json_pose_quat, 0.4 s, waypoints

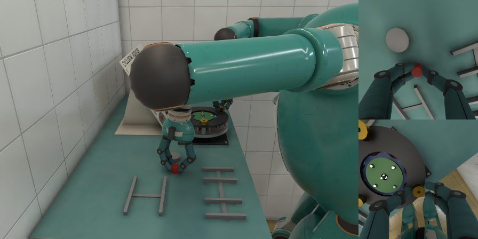R 350 -90 94, 0 0 -100, -22 -98 0, 26, tips 0 -22 145, 12 21 146, -12 21 146. L 364 232 22, 7 0 -100, -100 3 -7, 14, tips 0 16 146, 12 -16 146, -12 -15 147. Base. Camera 41 829 452, 43 -81 -39, -89 -46 0
{"right": {"position": [0.350, -0.090, 0.094], "rotation": [0.000, 0.994, -0.109, 0.001], "gripper": 0.026, "thumb": [0.000, -0.022, 0.145], "index": [0.012, 0.021, 0.146], "middle": [-0.012, 0.021, 0.146]}, "left": {"position": [0.364, 0.232, 0.022], "rotation": [0.025, -0.696, 0.717, -0.027], "gripper": 0.014, "thumb": [0.000, 0.016, 0.146], "index": [0.012, -0.016, 0.146], "middle": [-0.012, -0.015, 0.147]}, "base": [0.000, 0.000, 0.000]}

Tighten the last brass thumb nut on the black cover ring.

{"right": {"position": [0.351, -0.091, 0.094], "rotation": [0.000, 0.963, -0.269, 0.001], "gripper": 0.018, "thumb": [0.000, -0.019, 0.145], "index": [0.012, 0.019, 0.146], "middle": [-0.012, 0.017, 0.146]}, "left": {"gripper": 0.000, "thumb": [0.000, 0.004, 0.141], "index": [0.012, -0.007, 0.143], "middle": [-0.012, -0.005, 0.143]}}
